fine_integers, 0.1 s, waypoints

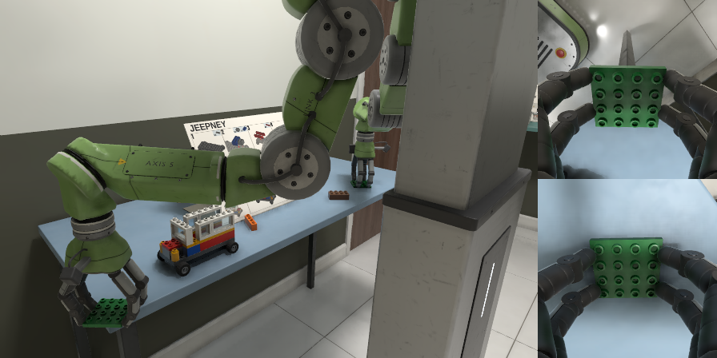R 362 -532 18, 0 -1 -100, -70 71 -1, 52, tips 19 -34 147, 18 34 146, -18 34 147, -18 -34 146. L 273 398 17, 0 0 -100, 71 71 0, 58, tips 18 37 146, 18 -37 146, -18 -37 146, -18 37 146. Base. Camera -265 538 413, 69 -66 -31, -69 -72 0
36179,-53166,1840,11967,-29047,122,5201,1874,-3409,14658,1842,3391,14627,-1842,3397,14659,-1842,-3417,14599,27303,39802,1735,12036,28963,-4,5782,1826,3673,14632,1842,-3709,14633,-1842,-3682,14632,-1842,3701,14637,0,0,0

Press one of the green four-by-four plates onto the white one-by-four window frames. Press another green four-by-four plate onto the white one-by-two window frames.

36083,-53080,1647,11968,-29030,62,5066,1849,-3359,14564,1842,3346,14658,-1842,3396,14682,-1842,-3312,14578,28026,39088,3985,12055,28962,-23,4230,1826,2158,14328,1842,-1410,14131,-1842,-1385,14129,-1842,1487,14139,18,-29,-2
